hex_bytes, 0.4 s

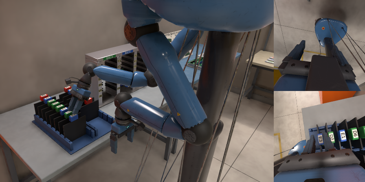R -292 612 952, -36 85 -40, -75 -1 66, 31. L -31 668 775, 0 100 0, 65 0 76, 94. Base. Camera 792, 2 45 89, 100 -5 0

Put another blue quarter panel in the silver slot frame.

7FF8137FB800800800ACD800800800800800800000800800800
